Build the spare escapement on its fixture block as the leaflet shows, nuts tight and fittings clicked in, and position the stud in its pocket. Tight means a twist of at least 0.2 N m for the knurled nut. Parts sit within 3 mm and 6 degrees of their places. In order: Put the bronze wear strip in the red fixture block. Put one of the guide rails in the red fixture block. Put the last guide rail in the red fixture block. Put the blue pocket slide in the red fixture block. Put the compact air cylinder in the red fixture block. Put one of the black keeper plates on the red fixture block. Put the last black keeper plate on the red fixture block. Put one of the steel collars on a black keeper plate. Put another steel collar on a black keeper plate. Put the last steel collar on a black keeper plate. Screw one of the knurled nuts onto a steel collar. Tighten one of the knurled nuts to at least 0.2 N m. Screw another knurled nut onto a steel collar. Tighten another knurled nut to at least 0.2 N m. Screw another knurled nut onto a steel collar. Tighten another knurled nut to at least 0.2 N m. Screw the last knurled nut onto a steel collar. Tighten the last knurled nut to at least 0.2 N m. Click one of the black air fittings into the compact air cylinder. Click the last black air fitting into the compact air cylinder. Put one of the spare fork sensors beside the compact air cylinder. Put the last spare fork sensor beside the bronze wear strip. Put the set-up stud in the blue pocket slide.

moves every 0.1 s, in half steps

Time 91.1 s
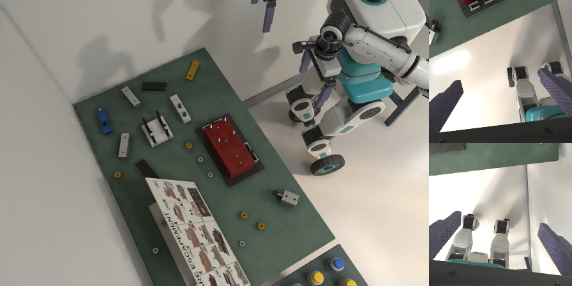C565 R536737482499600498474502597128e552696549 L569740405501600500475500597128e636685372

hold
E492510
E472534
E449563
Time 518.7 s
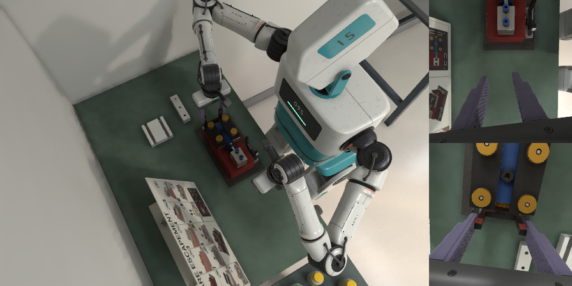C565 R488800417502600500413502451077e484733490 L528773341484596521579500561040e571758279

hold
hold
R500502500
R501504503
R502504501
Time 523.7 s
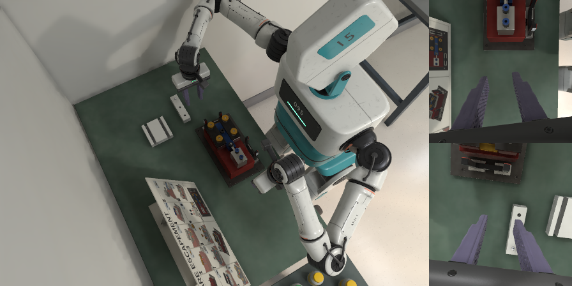C565 R469796433503600500412502452033e494735503 L527773341484596521579500561040e571758279

R445510545499502502500
R446512543
R447516539
R453530535502502501500
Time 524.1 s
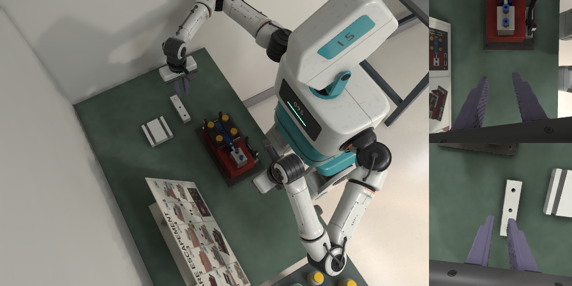C565 R457799443502600500412502453022e497736506 L528773341484596521579500561040e571758279

R460544531
R470550522e503502503
R479548514
R485538508
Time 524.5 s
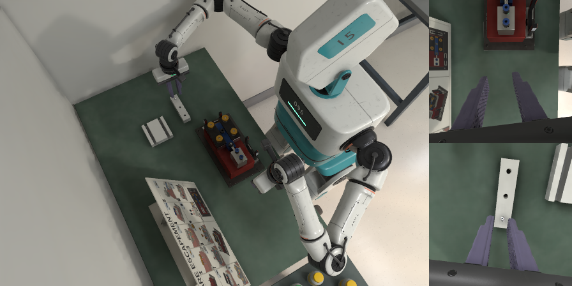C565 R450809448503600500412502453022e497737506 L527773341484596521579500561040e572758279

R492528506
R495512503
hold
R500500500
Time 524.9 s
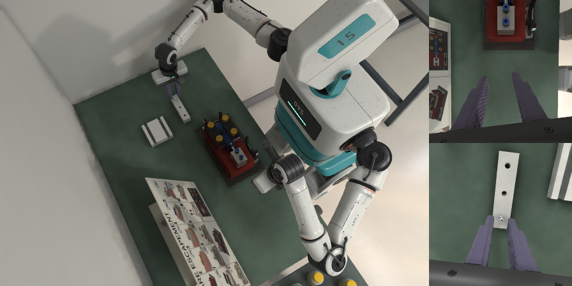C565 R448813449502600500412502453022e497738506 L528773341484596521579500561040e572758279

hold
R500502500500500500497
R501508498
R501514498
R501516498
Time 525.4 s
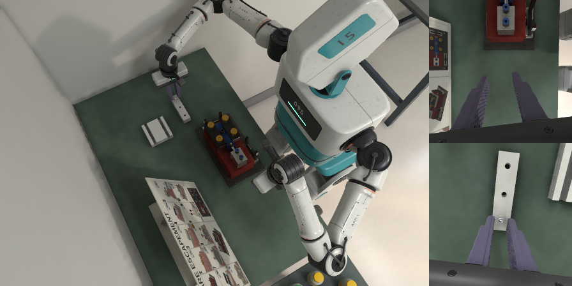C565 R448815449502600500411502453019e496738506 L528773341484596521579500561040e572758279

R501514498
R501514498
R501514498
R500510500
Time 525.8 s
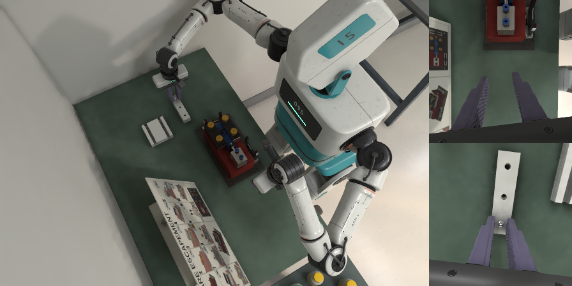C565 R449818448502600500411502454019e496739505 L527773341484596521579500561040e572758279

hold
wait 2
R501502498
R501504498
hold
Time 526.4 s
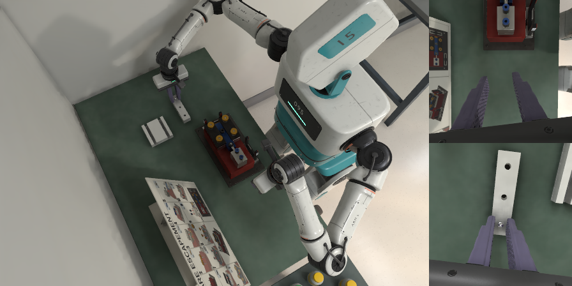C565 R449818448502600500411502454019e496739505 L528773341484596521579500561040e572758279

hold
R500502500500500500495
hold
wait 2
R500502500500500500496
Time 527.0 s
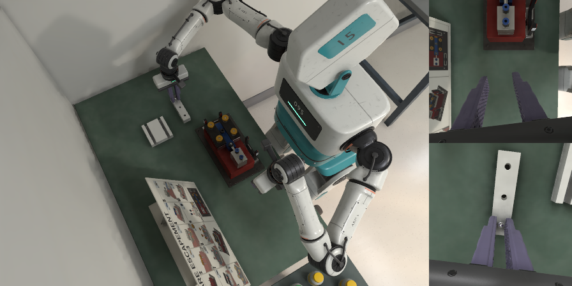C565 R449818448502600500411502454010e496739505 L528773341484596521579500561040e572758279

hold
R500502500500500500497
hold
hold
hold
R500502500500500500497
R500502500500500500505
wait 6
R500498500
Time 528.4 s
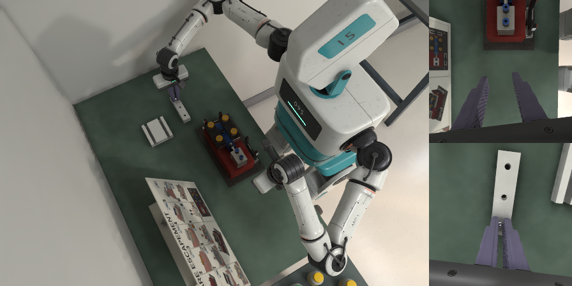C565 R449818448502600500411502453008e496739505 L528773341484596521579500561040e572758279

R500494500
R498488499
R500486500
R500486500
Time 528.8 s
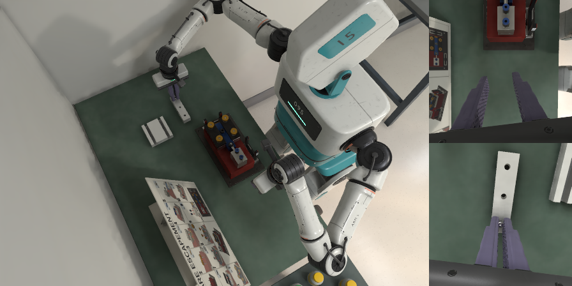C565 R449816448502600500412502453008e496739506 L528773341484596521579500561040e572758279

R500484500
R500484500
R500486500
R500486500
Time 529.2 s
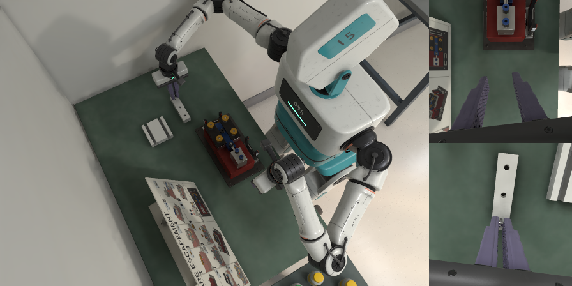C565 R449813448502600500411502453008e496738506 L528773341484596521579500561040e572758279

R500488500
R501490503
R501494503
R500498500
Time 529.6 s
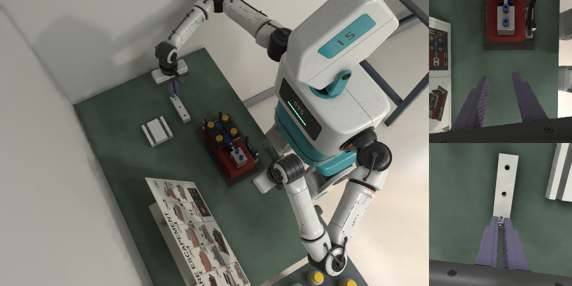C565 R449811448502600500411502453008e497738506 L528773341484596521579500561040e572758279

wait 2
R500500500
R500498500
R501486498
R504472495
R509456492
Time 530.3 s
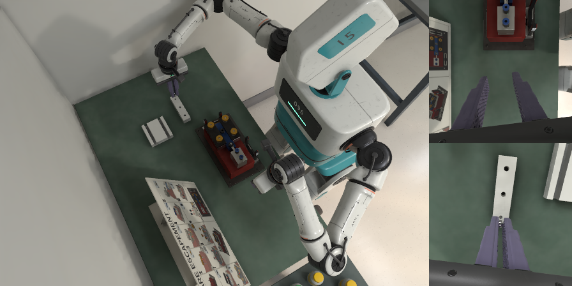C565 R449808448502600500412502453008e497737506 L527773341484596521579500561040e572758279

R511442491
R511438491
R510440489
R516446482
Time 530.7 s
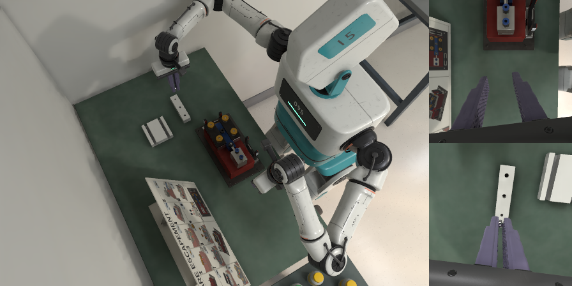C565 R451794446502600500411501454008e496735506 L528773341484596521579500561040e572758279

R525454477e494482492
R533470469
R540486461
R544494458
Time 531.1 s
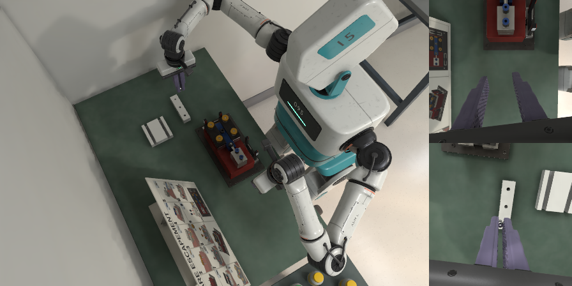C565 R458787439501600500411501454008e494733503 L528773341484596521579500561040e571758279

R545494458499498497500
R546494456
R546496456500498500500
R546498456500498500500
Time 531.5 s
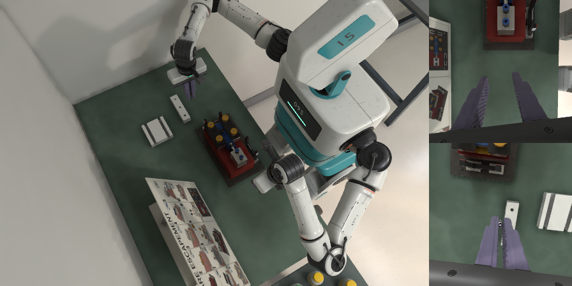C565 R469786429502600500412502452008e491731499 L527773341484596521579500561040e571758279

R547500454
R547500454
R546498456
R546494456498498499500e480482466
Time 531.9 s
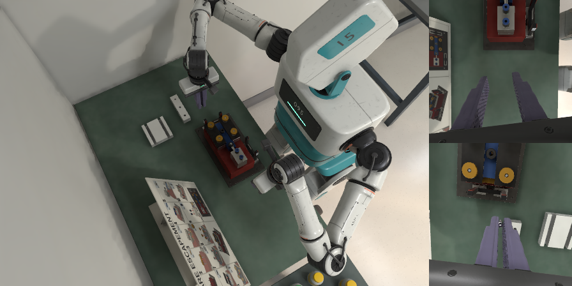C565 R479786420502600500412502452008e486729492 L528773341484596521579500561040e571758279

R546494456
R546496456
R544500458501498498500
R540506456
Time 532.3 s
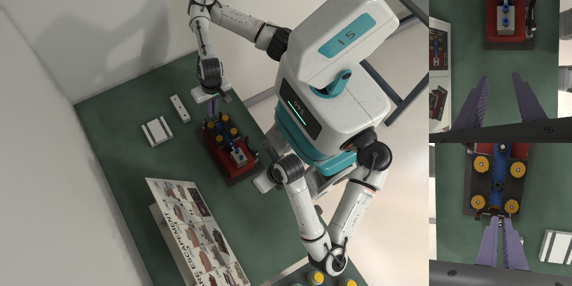C565 R489785410502600500413502451008e481726482 L528773341484596521579500561040e572758279

R537514458
R532522462e487494458
R525526470
R517522480
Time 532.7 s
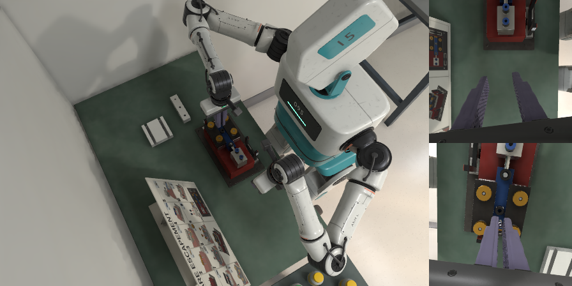C565 R496789402502600501413502451008e477725472 L528773341484596521579500561040e571758279

R510516489
R504510493
hold
R500500500
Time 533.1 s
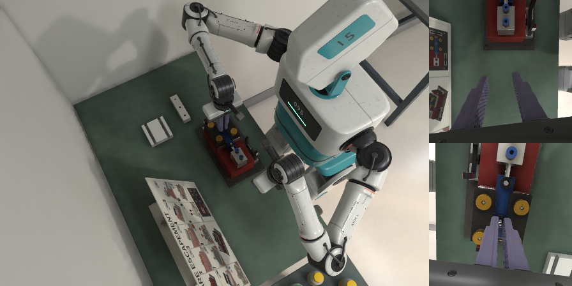C565 R498792400502600500413502451008e477726470 L528773341484596521579500561040e571758279

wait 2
R500500500
R500502500
R501506503
R501508503
R500508500
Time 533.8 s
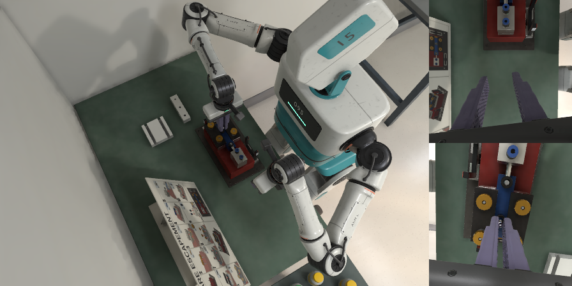C565 R498793400502600500413502451008e477726470 L528773341484596521579500561040e571758279

R500508500
R500508500
R500506500
R500506500
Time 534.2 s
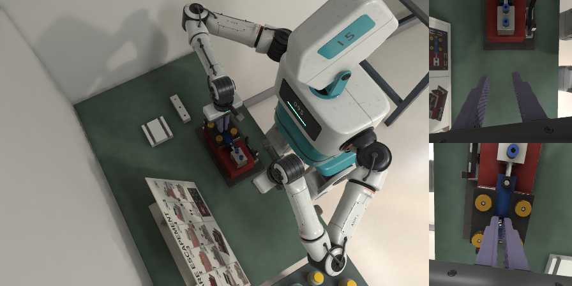C565 R498794400502600500413502451008e477727470 L528773341484596521579500561040e571758279

hold
R500504500
hold
hold
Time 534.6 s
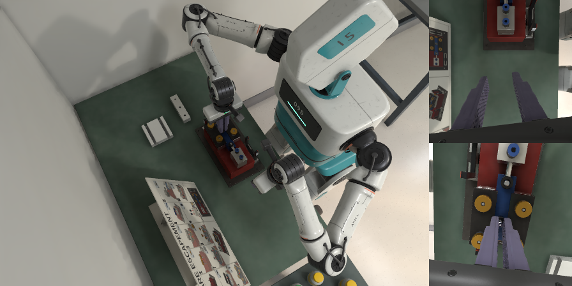C565 R498795400502600500413502451008e476727470 L528773341484596521579500561040e571758279

hold
R500504500
R501508503
R501508503
R500508500
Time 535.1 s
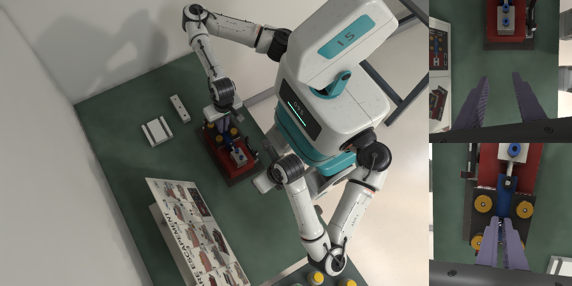C565 R498797400502600500413502451008e476728470 L527773341484596521579500561040e571758279

R500508500
R498506499
R498504499
hold
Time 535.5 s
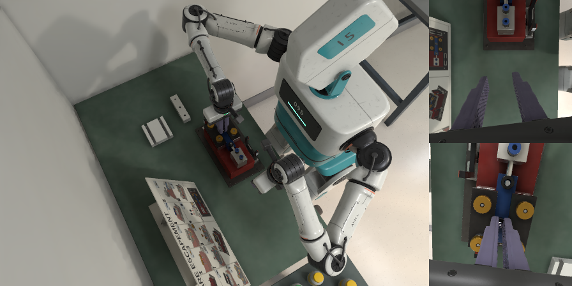C565 R498798400502600500413502451008e476729470 L528773341484596521579500561040e571758279

hold
hold
R500500500500500500514
R500500500500500500512
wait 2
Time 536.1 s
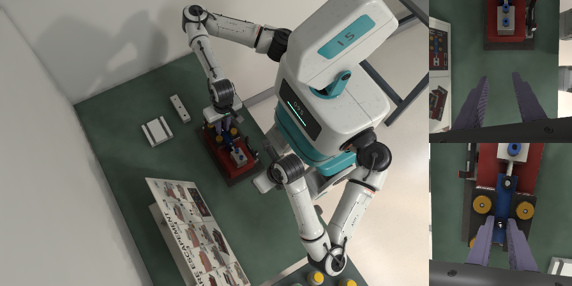C565 R498798400502600500413502451022e476729470 L528773341484596521579500561040e571758279

hold
hold
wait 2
R500490500
R500482500
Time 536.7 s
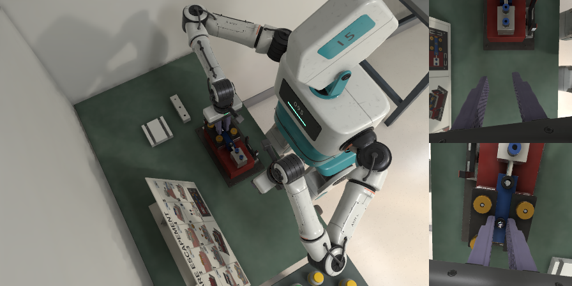C565 R498797400502600500413502451020e476729470 L527773341484596521579500561040e571758279

R500480500
R502480501
R500480500
R500480500
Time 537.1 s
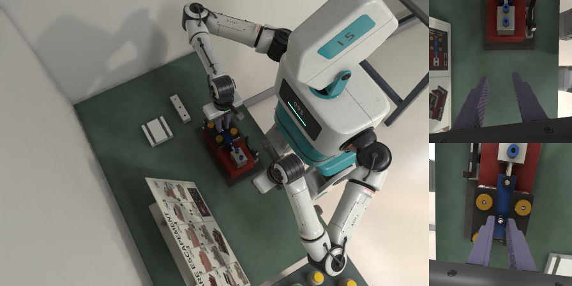C565 R498793400502600500413502451020e477727470 L528773341484596521579500561040e571758279

R497468503
R494454511
R486444525498500499500
R475444542494500498540e524486561
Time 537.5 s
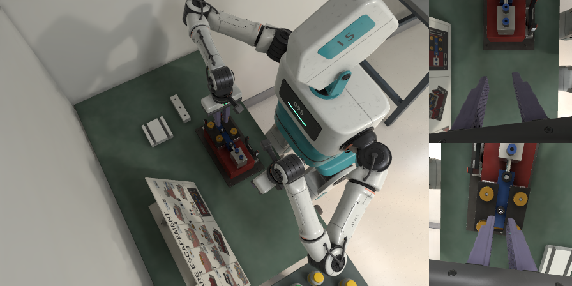C565 R496783403502600499413502450020e478723474 L528773341484596521579500561040e571758279

R464460558493500496540
R457480568491500495540
R451490572491500495540
R448492573491500495540
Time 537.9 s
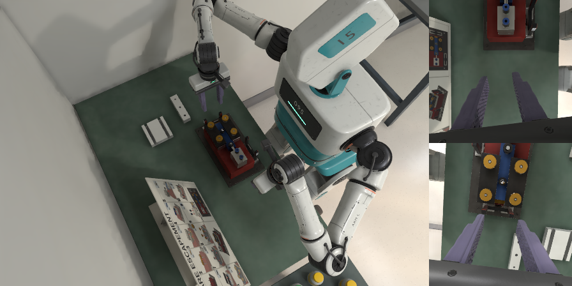C565 R487777417506600492413501450061e487727494 L527773341484596521579500561040e572758279

R449492572491500495540
R450492570491500495540
R454494563491500495527
R461496554493500496500
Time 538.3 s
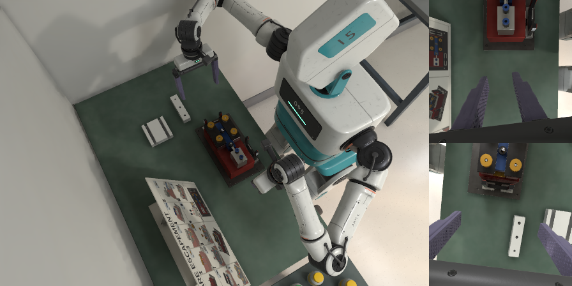C565 R476776432511598484413502450128e499732508 L528773341484596521579500561040e572758279

R472496541496500499500
R483498526498500499500
R491498514
hold
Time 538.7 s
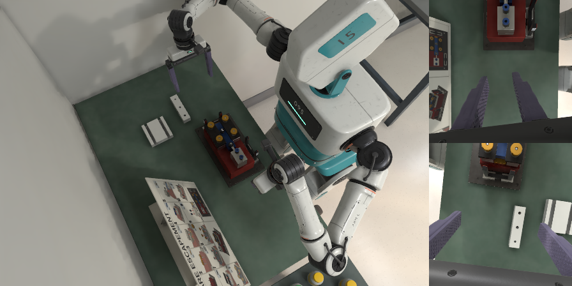C565 R471775439512598482413502450128e502734511 L528773341484596521579500561040e572758279

hold
hold
L501496490499492497540
L504490480497484497540
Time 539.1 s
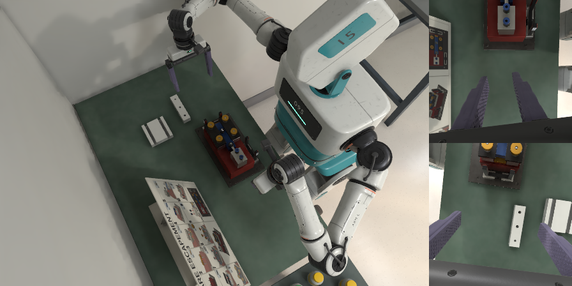C565 R471775439512598482413501450128e502734511 L528773341484597520578499563040e572757278

L510488470495478496540e516470482
L512486464494472494540e525460477
L513486462494470492540e523458480
Re504496501 L514486463494470492540e525458483
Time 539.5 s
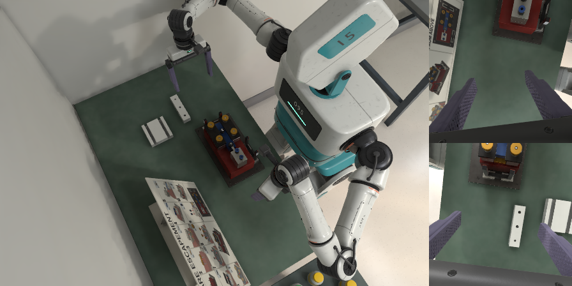C565 R471775439512598482413501450128e502734511 L530770333485598513564499577090e576750274

L514488463494468492538e526462485
L513486462494470492500e525462487
L511488466494474492500e523464489
R500502500 L510490470496476492500e520470492
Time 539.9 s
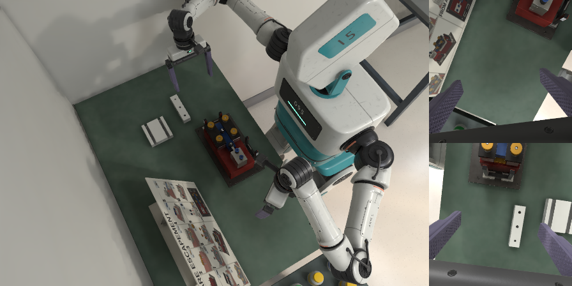C565 R471775439512598482413501450128e502733511 L533767324489599506545499590128e582741271

L509492478497482495500
L507494485499488497500e512484496
L504496493499494497500
hold
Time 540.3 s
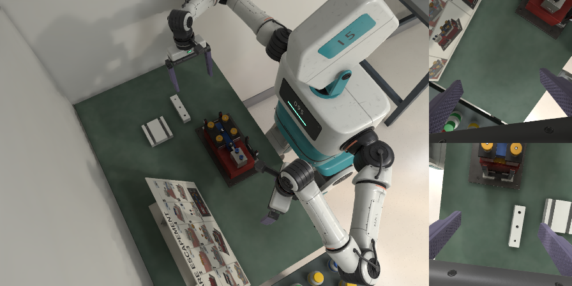C565 R471775439512598482413501450128e502733511 L535766321492600504535499594128e585738270

L500502500
hold
L500500500
hold
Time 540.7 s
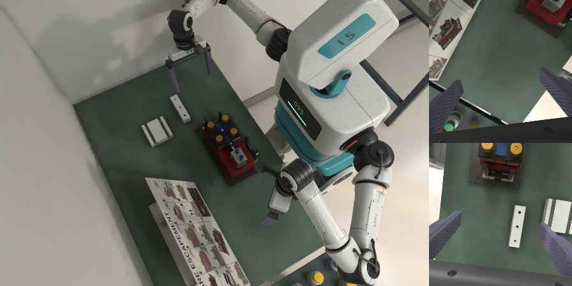C565 R471775439512598482413501450128e502733511 L535766321492600504535500594128e585738270

hold
hold
hold
hold
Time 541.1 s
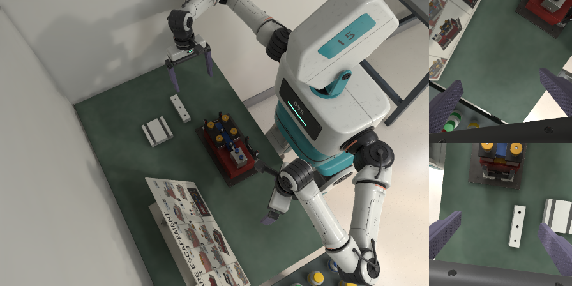C565 R471775439512598482413501450128e502733511 L535766321492600504535500594128e585738270

done
